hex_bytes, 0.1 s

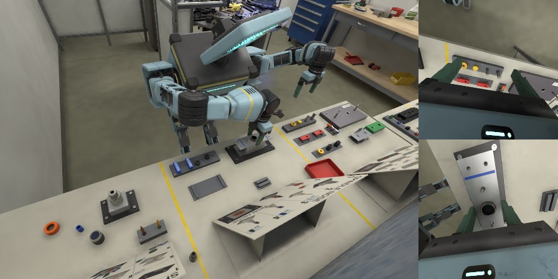R 260 653 629, 0 100 0, 45 0 -89, 55. L 552 573 905, -1 100 -1, 88 1 48, 110. Base. Camera 734, 6 73 68, 100 -8 0

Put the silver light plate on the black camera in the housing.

801800810800800800964800800800800800800000800800800
